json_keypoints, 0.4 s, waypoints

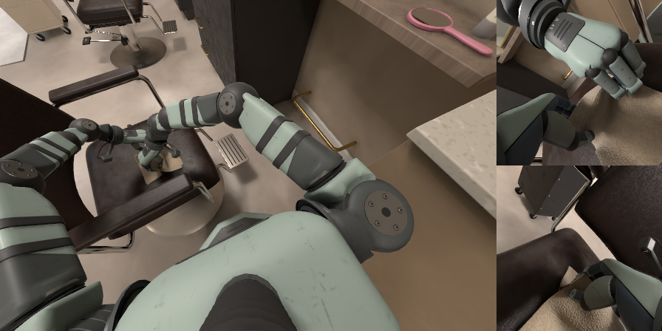R 501 171 53, 0 0 -100, -9 100 0, 4, tips 13 35 103, 17 51 105, 3 51 106, -10 48 103. L 599 183 52, 1 -2 -100, -10 99 -2, 20, tips 12 -23 104, 18 -55 105, 4 -57 105, -10 -55 102. Camera 110 -25 631, 39 -19 -90, -43 -90 0
{"right": {"points": [500.9, 170.5, 172.8, 502.0, 159.2, 52.8, 499.8, 182.8, 52.9], "thumb": [13.5, 34.8, 102.7], "index": [17.3, 51.4, 105.0], "middle": [2.6, 50.9, 105.6], "ring": [-10.4, 47.7, 103.0]}, "left": {"points": [597.7, 185.2, 171.7, 596.7, 203.3, 51.3, 600.9, 163.0, 52.1], "thumb": [12.3, -22.9, 104.4], "index": [17.5, -55.1, 105.2], "middle": [3.5, -56.8, 104.9], "ring": [-10.5, -55.0, 102.4]}}

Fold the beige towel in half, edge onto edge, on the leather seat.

{"right": {"points": [500.4, 169.9, 172.3, 501.7, 160.9, 52.3, 500.0, 180.8, 52.4], "thumb": [14.7, 47.9, 97.0], "index": [17.0, 40.5, 101.0], "middle": [3.3, 43.2, 102.3], "ring": [-10.1, 45.4, 102.1]}, "left": {"points": [596.9, 185.5, 171.8, 596.9, 193.6, 51.7, 599.1, 173.3, 52.0], "thumb": [14.7, -44.9, 97.0], "index": [17.0, -41.2, 101.6], "middle": [3.5, -49.5, 103.2], "ring": [-10.5, -49.0, 102.6]}}
